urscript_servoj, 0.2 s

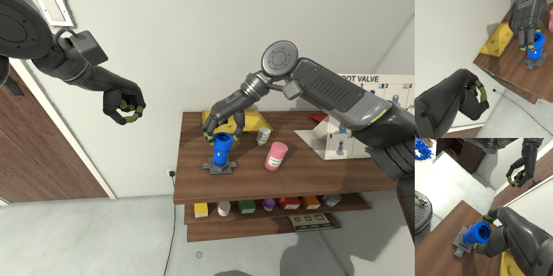R joints 118 39 -78 86 122 -81 -38, 531 -107 958, 0 0 -100, 0 100 0, 50, tips 16 14 124, 24 79 125, 6 79 125, -10 43 56, -22 42 50. L joints 113 38 -57 99 82 -95 30, 549 130 1014, 0 0 -100, -87 50 0, 0, tips 17 -40 106, 19 -51 107, 7 -44 67, -10 -42 59, -21 -41 54. Torso joints 122. Base. Head -8 22. Camera 224 -12 1202, 78 -12 -61, -13 -99 4
servoj([2.0647, 0.6823, -1.3643, 1.5029, 2.1358, -1.4127, -0.6595]) # right
rq_move(123) # right
set_thumb([0.016, 0.014, 0.124]) # right
set_index([0.024, 0.079, 0.125]) # right
set_middle([0.006, 0.079, 0.125]) # right
set_ring([-0.010, 0.043, 0.056]) # right
set_little([-0.022, 0.042, 0.050]) # right
servoj([1.9715, 0.6595, -0.9915, 1.7244, 1.4342, -1.6544, 0.5160]) # left
rq_move(255) # left
set_thumb([0.017, -0.040, 0.106]) # left
set_index([0.019, -0.051, 0.107]) # left
set_middle([0.007, -0.044, 0.067]) # left
set_ring([-0.010, -0.042, 0.059]) # left
set_little([-0.021, -0.041, 0.054]) # left
set_torso([0.122])
set_base([0.000, 0.000, 0.0000])
set_head([-0.1321, 0.3862])

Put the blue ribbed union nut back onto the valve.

servoj([2.0587, 0.6843, -1.3652, 1.5078, 2.1321, -1.4076, -0.6604]) # right
rq_move(163) # right
set_thumb([0.017, 0.038, 0.120]) # right
set_index([0.023, 0.066, 0.123]) # right
set_middle([0.006, 0.068, 0.122]) # right
set_ring([-0.011, 0.043, 0.056]) # right
set_little([-0.021, 0.041, 0.051]) # right
set_thumb([0.017, -0.043, 0.104]) # left
set_index([0.019, -0.048, 0.106]) # left
set_ring([-0.010, -0.041, 0.060]) # left
set_little([-0.021, -0.040, 0.054]) # left
